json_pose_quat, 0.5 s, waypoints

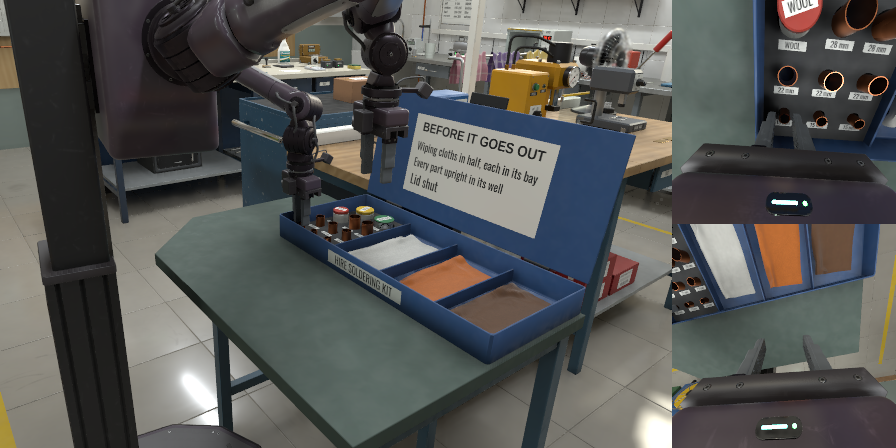R 391 -194 282, -1 0 -100, 0 -100 0, 53. L 424 180 51, 3 0 -100, 14 -99 0, 23. Base. Camera -146 -984 562, 46 80 -37, 87 -49 3
{"right": {"position": [0.391, -0.194, 0.282], "rotation": [0.002, -1.000, -0.002, 0.003], "gripper": 0.053}, "left": {"position": [0.424, 0.180, 0.051], "rotation": [0.000, -0.998, -0.068, -0.016], "gripper": 0.023}, "base": [0.000, 0.000, 0.000]}

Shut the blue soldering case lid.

{"left": {"position": [0.424, 0.179, 0.108], "rotation": [0.001, -0.998, -0.068, -0.015]}}
